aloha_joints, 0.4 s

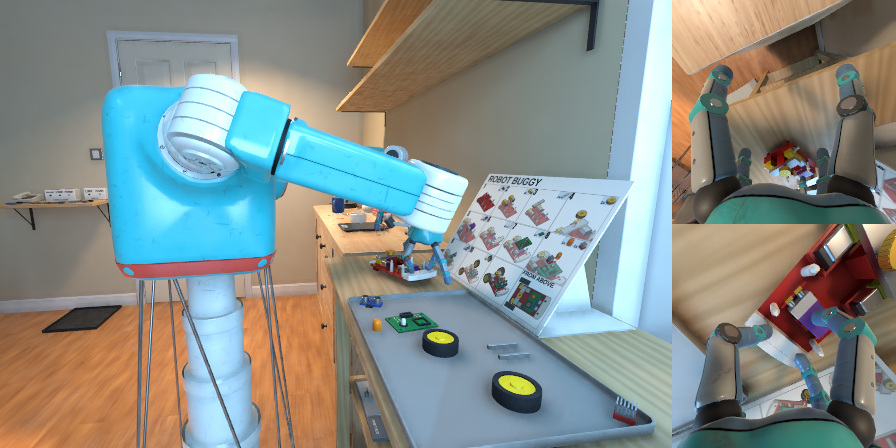R joints 70 19 -62 73 75 -84 50, 492 -13 850, -3 17 -99, 98 21 1, 39, tips 0 -26 121, 46 0 123, 0 27 123, -93 0 111. L joints 76 49 -70 77 -93 87 58, 549 258 914, 0 0 -100, 96 27 0, 126, tips 0 73 123, 72 0 123, 0 -73 123, -72 0 123. Torso joints 431. Base. Camera 63 -761 1111, 27 95 -17, 96 -27 -1
[1.332, 0.861, -1.214, 1.343, -1.615, 1.519, 1.017, 1.00, 0.000, 0.073, 0.123, 0.072, 0.000, 0.123, 0.000, -0.073, 0.123, -0.072, 0.000, 0.123, 1.229, 0.337, -1.083, 1.270, 1.301, -1.472, 0.873, 0.31, 0.000, -0.026, 0.121, 0.046, 0.000, 0.123, 0.000, 0.027, 0.123, -0.093, 0.000, 0.111, 0.431, 0.000, 0.000, 0.000]

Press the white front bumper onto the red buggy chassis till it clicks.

[1.333, 0.857, -1.215, 1.334, -1.614, 1.520, 1.012, 1.00, 0.000, 0.073, 0.123, 0.072, 0.000, 0.123, 0.000, -0.073, 0.123, -0.073, 0.000, 0.123, 1.227, 0.320, -1.101, 1.245, 1.290, -1.473, 0.870, 0.32, 0.000, -0.025, 0.122, 0.046, 0.000, 0.123, 0.000, 0.028, 0.125, -0.092, 0.000, 0.111, 0.430, 0.000, 0.000, 0.000]
